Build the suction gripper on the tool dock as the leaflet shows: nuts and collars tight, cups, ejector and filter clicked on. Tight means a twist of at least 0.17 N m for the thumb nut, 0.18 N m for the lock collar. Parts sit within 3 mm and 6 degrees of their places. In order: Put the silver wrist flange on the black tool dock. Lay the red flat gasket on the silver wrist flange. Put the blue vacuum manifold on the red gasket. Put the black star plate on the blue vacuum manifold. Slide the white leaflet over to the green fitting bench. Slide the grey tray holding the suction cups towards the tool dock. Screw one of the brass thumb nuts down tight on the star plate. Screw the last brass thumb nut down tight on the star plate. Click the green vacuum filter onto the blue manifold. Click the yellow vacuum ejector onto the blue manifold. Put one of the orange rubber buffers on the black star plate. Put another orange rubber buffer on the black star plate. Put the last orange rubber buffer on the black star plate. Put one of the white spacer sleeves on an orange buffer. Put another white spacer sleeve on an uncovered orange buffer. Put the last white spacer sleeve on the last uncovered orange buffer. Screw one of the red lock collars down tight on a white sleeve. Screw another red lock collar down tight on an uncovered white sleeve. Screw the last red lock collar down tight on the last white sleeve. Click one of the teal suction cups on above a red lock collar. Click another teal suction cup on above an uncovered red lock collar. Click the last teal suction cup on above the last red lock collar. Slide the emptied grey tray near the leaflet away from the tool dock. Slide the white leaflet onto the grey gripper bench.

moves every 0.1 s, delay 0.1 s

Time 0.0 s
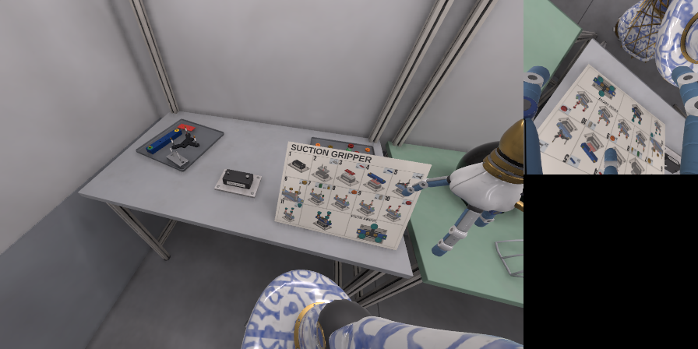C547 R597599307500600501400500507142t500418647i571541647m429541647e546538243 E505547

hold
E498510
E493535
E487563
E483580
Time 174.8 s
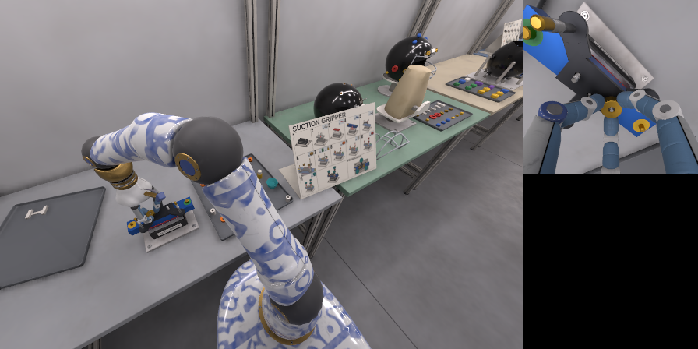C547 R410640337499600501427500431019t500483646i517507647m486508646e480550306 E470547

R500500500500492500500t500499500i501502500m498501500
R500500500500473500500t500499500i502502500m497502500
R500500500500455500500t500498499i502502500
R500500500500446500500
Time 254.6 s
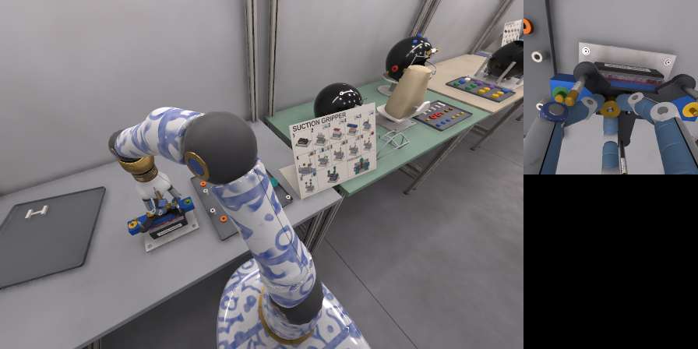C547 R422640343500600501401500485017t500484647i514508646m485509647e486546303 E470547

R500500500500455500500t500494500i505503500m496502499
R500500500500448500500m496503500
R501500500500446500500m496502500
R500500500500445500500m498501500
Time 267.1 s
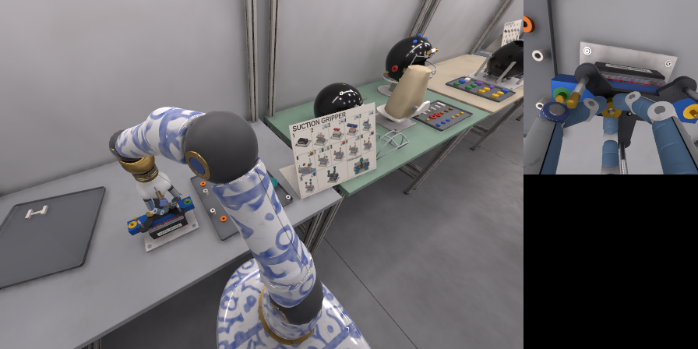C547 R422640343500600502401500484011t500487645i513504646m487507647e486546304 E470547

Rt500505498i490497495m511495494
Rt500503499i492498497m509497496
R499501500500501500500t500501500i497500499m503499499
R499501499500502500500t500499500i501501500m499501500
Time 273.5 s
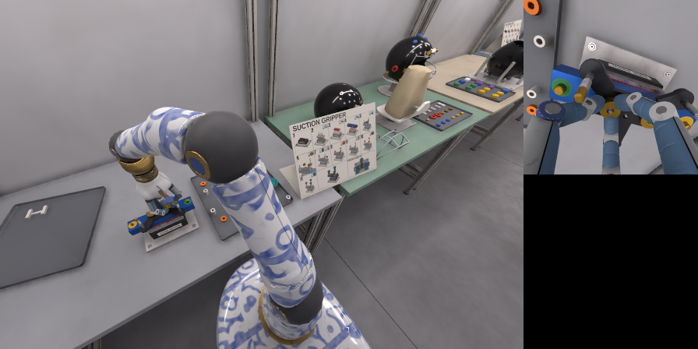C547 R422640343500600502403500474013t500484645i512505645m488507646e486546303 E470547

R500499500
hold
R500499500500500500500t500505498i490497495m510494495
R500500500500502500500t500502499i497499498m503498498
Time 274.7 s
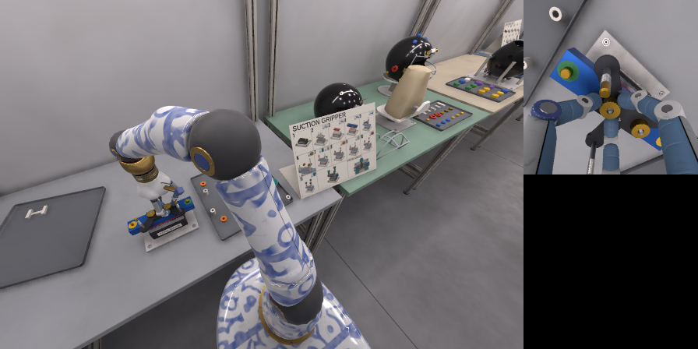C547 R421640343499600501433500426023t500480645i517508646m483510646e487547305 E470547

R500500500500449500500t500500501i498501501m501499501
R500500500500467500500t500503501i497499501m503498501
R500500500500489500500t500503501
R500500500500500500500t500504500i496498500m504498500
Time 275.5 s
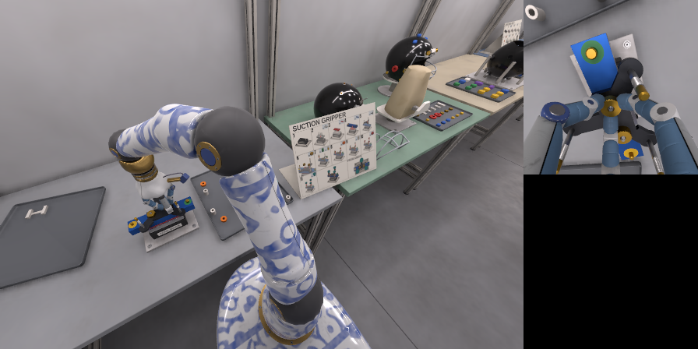C547 R421640344499600501461500408015t500484648i514508647m487507648e488547307 E470547

R501502499499555500500t500507496i490495495m509495495
R501502500499555500500t500512494i485492492m514492492
R501502500500552500500t500514494i484491491m516491491
R500501500500533500500t500508496i490494495m510493494
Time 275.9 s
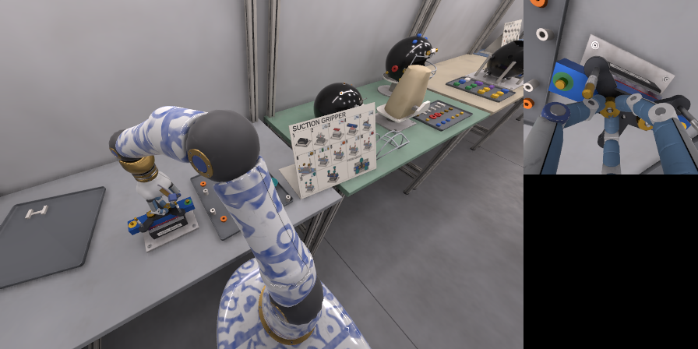C547 R422640343500600501406500466011t500486647i511506646m489509647e486546305 E470547

R500501501500514500500t500498499i501501499m499497498
R500502501500501500500t500492500i508505501m492501499
R500502501500492500500t500492500i508506500m491501499
R500501501500473500500m492501500
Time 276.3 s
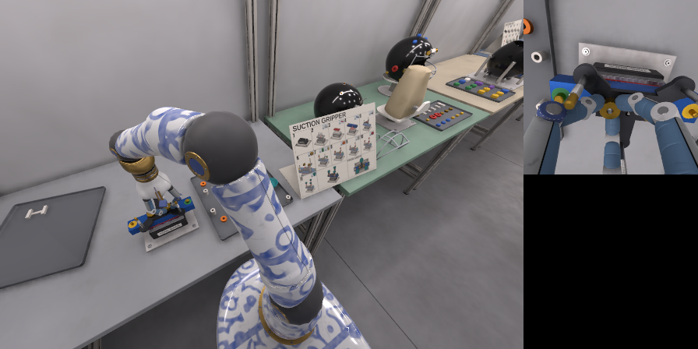C547 R422640343500600502401500484021t500481646i515508646m485511646e486546303 E470547

R500500500500455500500m496500500
R500500500500446500500i502501501m498501501
R500500500500445500500m500501501
R500500500500445500500
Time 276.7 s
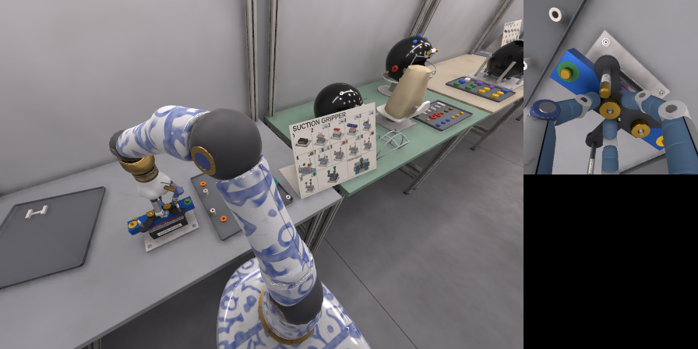C547 R422640343499600501432500426029t500478646i519512646m480511646e487547305 E470547

R500501500500449500500t500502500i498498500m502500500
R500501500500468500500t500504500i496497500m505498500e500500501
R500501500500488500500i496497500
R500501500500499500500t500504500i501500500m504498500
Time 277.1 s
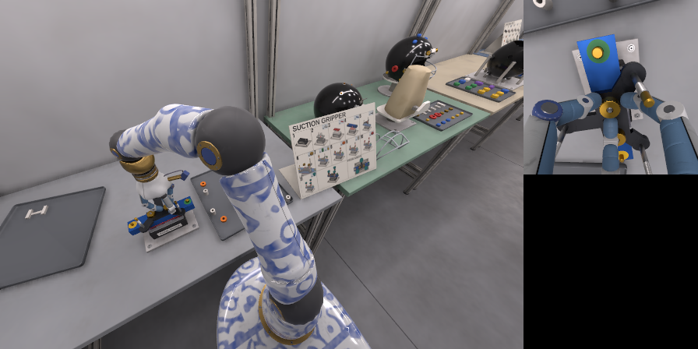C547 R421640344499600500486500401024t500480646i517510647m482510647e488547308 E470547

R500501500500507500500t500504500i502501500m505497500
R500501500500526500500t500504500
R500501500500545500500t500505500m505497500
R500501500500553500500t500505500m505496500
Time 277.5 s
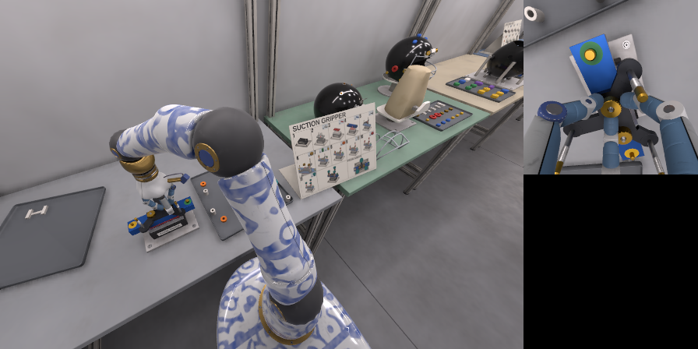C547 R421640344498600501461500408021t500483647i518511647m486509647e488547307 E470547

R501502499500555499500t500506500m506496499
R501502498500555499500t500506500m506496499
R501502498499551500500t500502499i497498499m504498498
R501502498499533500500t500499498i498499499m501499498
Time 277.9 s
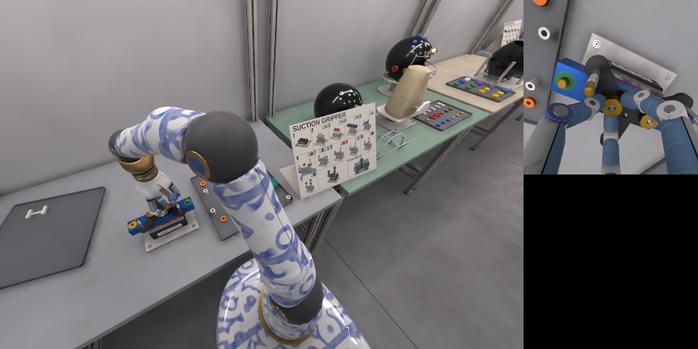C547 R422640344500600502406501466017t500486648i519511647m488507648e486546304 E470547

R500502498500514500500t500495499i500500499m496502499
R500502499500502500500t500492499i502501500m493504499
R500502499500492500500t500493500m493504500
R500501500500473500500
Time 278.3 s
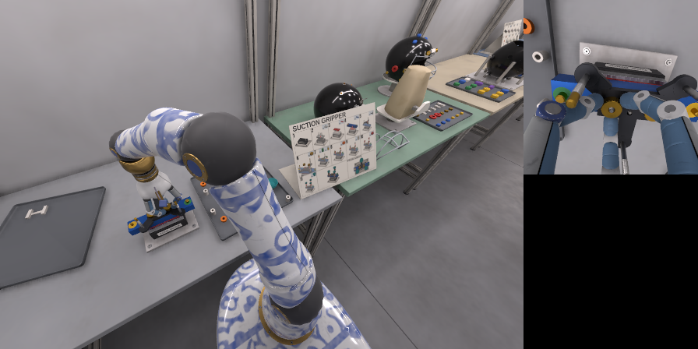C547 R422640343500600501401501484024t500480646i518511646m484509646e485546303 E470547

R500501500500455500500
R500501500500447500500
R500501500500445500500
R500501501500445500500
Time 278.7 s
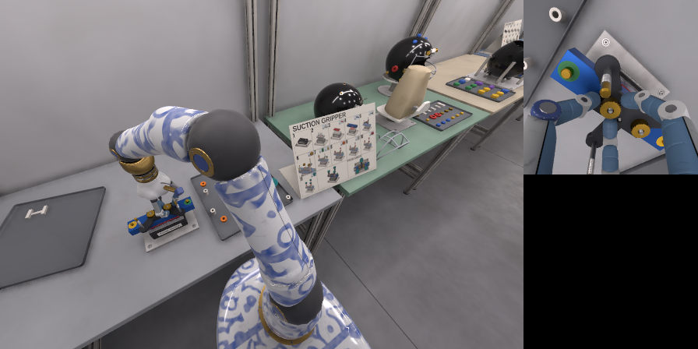C547 R422640343499600501432501427028t500478647i519511646m480510646e487547305 E470547

R500501501500449500500t500503500i499499500m502500500
R500501500500467500500t500505500i497498500m504499500
Rt500501499i501500500
R500500499500499500500t500500499m504498500
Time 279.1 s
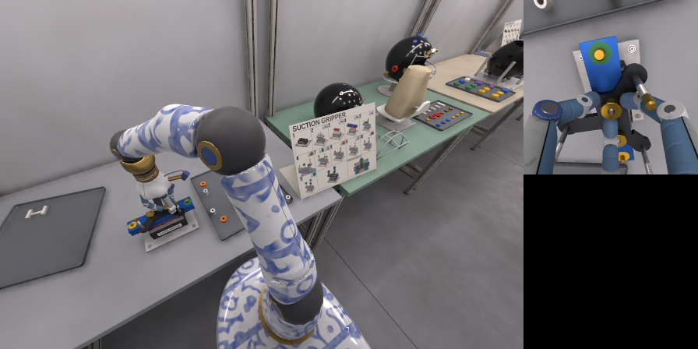C547 R421640344498600501486500401026t500478648i518510646m482510646e488547308 E470547

R500500499500506500500m504498500
R500500500500525500500m504498500
R500500500500545500500m504498500
R501501500500554500500m504497500
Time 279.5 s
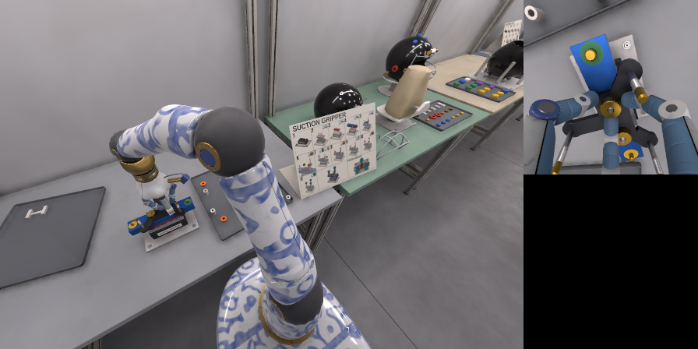C547 R421640343498600501462500408026t500476647i520511646m486509647e488547307 E470547

R501501501500556500500m504497500
R501501500499555500500m505496500
R501501500499551499500
R501501500500532499500m506496499
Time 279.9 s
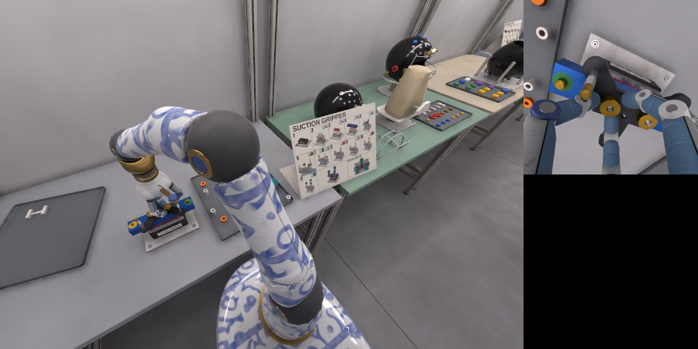C547 R422640343499600501406500465025t500477646i520511646m487508648e487546304 E470547

R502502500500512500500t500501500m503497498
Rt500505498i494497498m508494495
Rt500509496i489494495m513492492
Rt500510496i487493494m516491491
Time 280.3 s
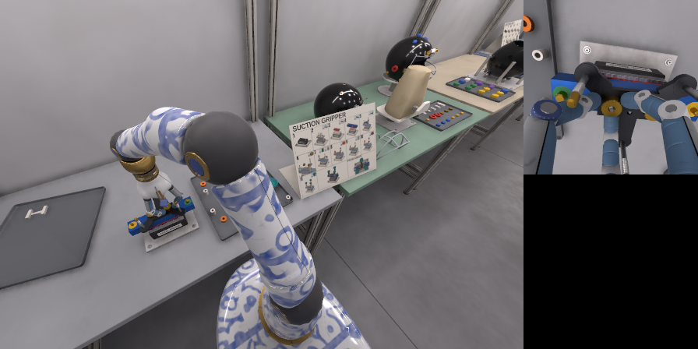C547 R422640343499600502401500484020t500480645i518510645m489507647e486546303 E470547

Ri490494495
R501500498m514492492
R501500498500501499500t500501500i496497498m509496495
R501500498500502499500t500496502i502500501m499501498
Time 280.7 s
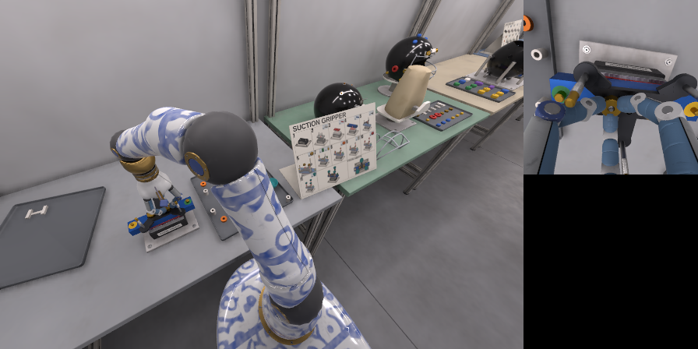C547 R422640343500600502401500485012t500485644i513509644m490505646e486546303 E470547

R501500498500499500500t500493503i506502503m492505500
R501501498499492500500t500493502i507503503m491506500
R500500500500474500500m492506501
R500500500500455500500t500498501i502501501m496503501
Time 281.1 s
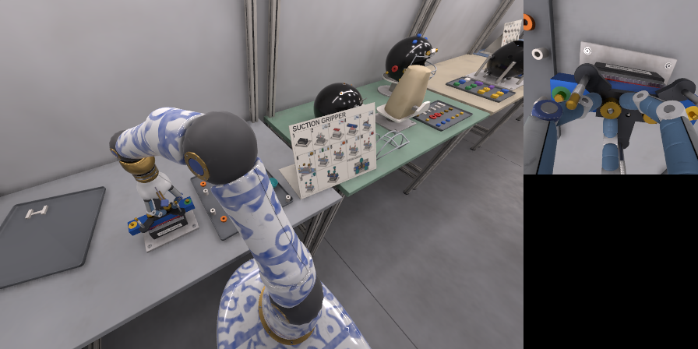C547 R422640343500600501405500469027t500478646i519511646m481510646e486546304 E470547

R500501500500446500500m499501501
R500501500500445500500
R500501500500445500500m501500500
R500501500500449500500t500504500i498498500m502499500
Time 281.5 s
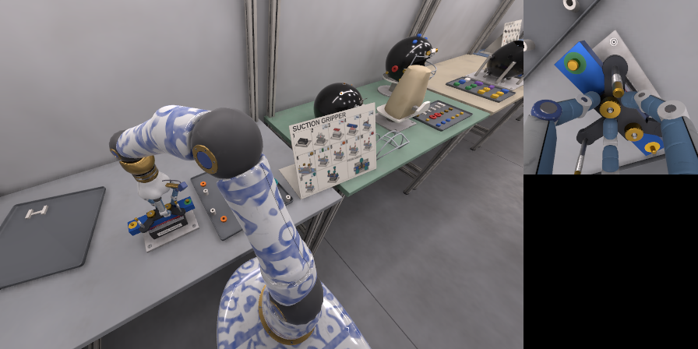C547 R421640343499600501450500414029t500477647i519511647m480511647e487547306 E470547

R500501500500469500500i496497500m504498500
R499501500500488500500t500502499m504498500
R497501500500498500500i496497500m505498500
R497501500500506500500i496497500m505498500
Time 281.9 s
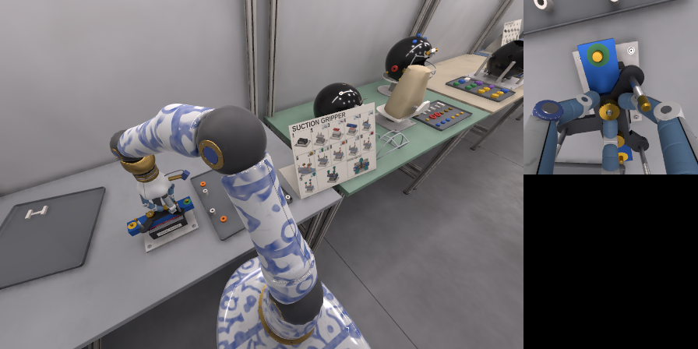C547 R421640344499600500486500401026t500476648i516509647m482510647e489547308 E470547

R500501499500525500500i495498500m505498500
R501501500500545500500i495498500m505497500
R500501500500554500500i494497499m501499499
R500502501500555500500i494497499
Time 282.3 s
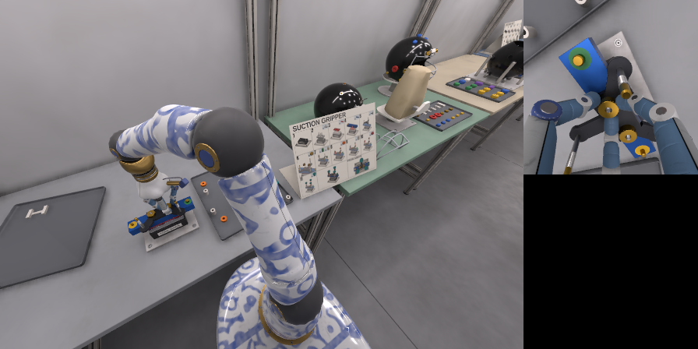C547 R421640343499600501443500418020t500478647i513507647m486509647e488547307 E470547

R501501501500555500500i494497499m500499499
R501501502500552500500t500501500i498499499m503498499
R500501502500534500500i500501499m502498500
R500501501500514500500t500500499i505503499m499500500
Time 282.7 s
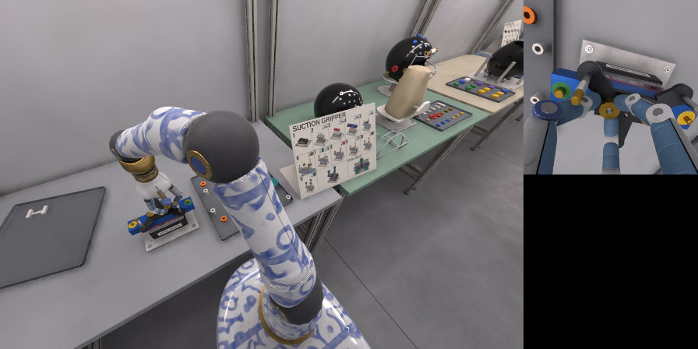C547 R422640343500600501402500480019t500478647i512506648m485510647e486546304 E470547

R500501501500501500500t500499500i507505499m495502500
R500501500500492500500i506504499
R500501500500473500500
R500500500500455500500i502501500
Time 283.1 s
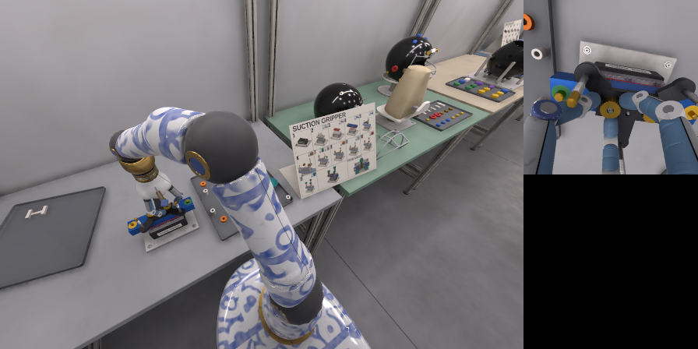C547 R422640343500600501403500476027t500478646i518510646m482510646e486546303 E470547

R500500500500447500500
R500500500500445500500
R500500500500446500500e502501504
R500500500500449500500t500503500i498499500m502499500
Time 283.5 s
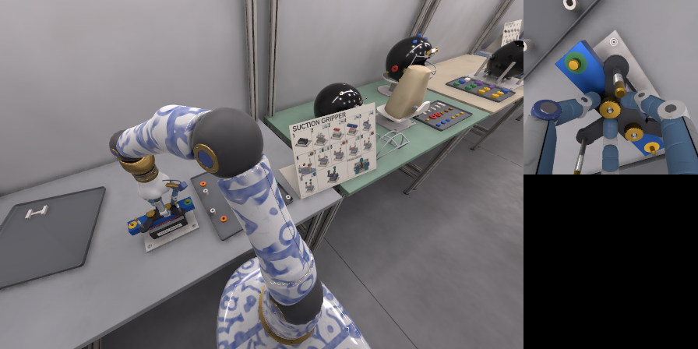C547 R421640343499600501449500414028t500478647i519511646m481511647e488547306 E470547

R499500500500467500500t500505500i496498500m504498500
R500501500500488500500t500499500m505498500
R500501500500499500500t500498500i496498500m505498500
R500501500500507500500i496498500m505498500
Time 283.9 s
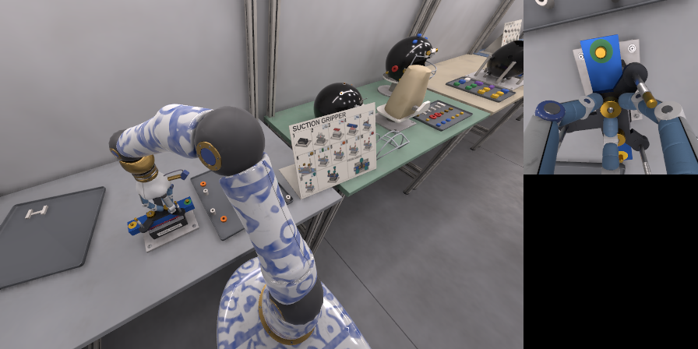C547 R421640343499600500486500401022t500480647i516509646m484509647e488547308 E470547

R500501500500526500500i496498500m505497500
R501501501500545500500i496498500m505497500
R501502501500553500500i495497500m505496500
R501502501500555499500i495497500m506496499
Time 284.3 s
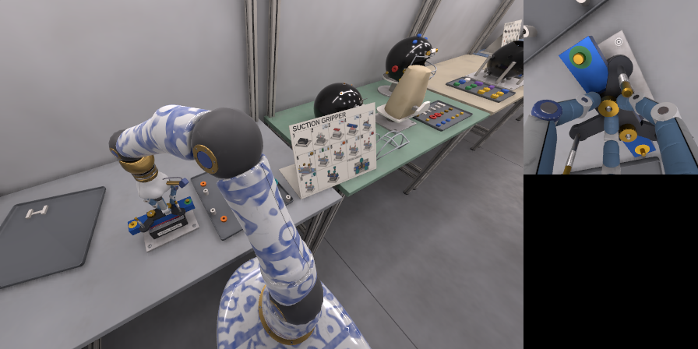C547 R421640343498600501443500418020t500478647i514508647m487508648e488547306 E470547

R501502501500556499500i494497499m507495499
R501503501500552500500t500502500i504503499m495502498
R502503501500534500500t500499500i507504499m491504498
R502503501500514500500t500499500i506504499
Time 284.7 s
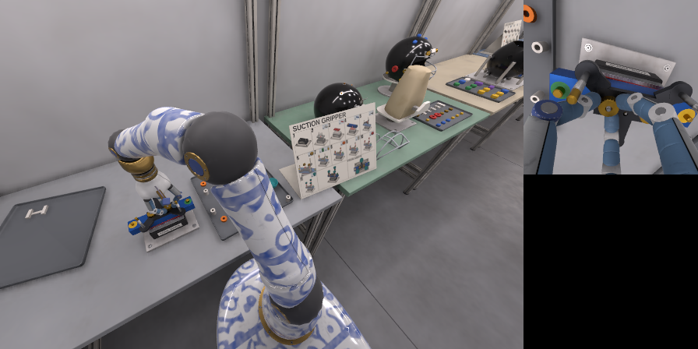C547 R422640343500600502402500480020t500479647i514508647m487509647e486546303 E470547

R501501500500502500500
R500501500500492500500m498501500
R500501500500473500500
R500500501500455500500m501500500
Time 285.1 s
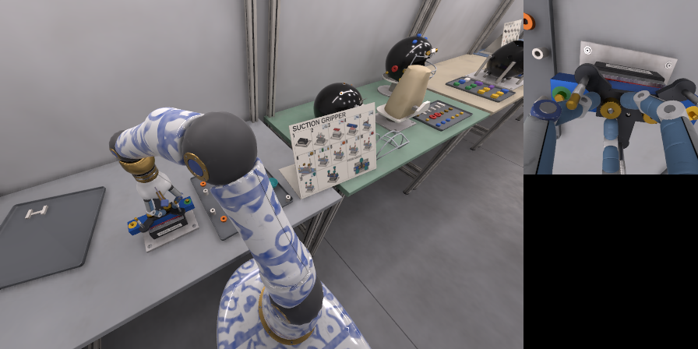C547 R422640343500600502403500476029t500478646i518511646m480512646e486546303 E470547

R500500501500446500500
R500501500500446500500
R500500499500445500500
R500500499500449500500t500503500i498498500m501499500
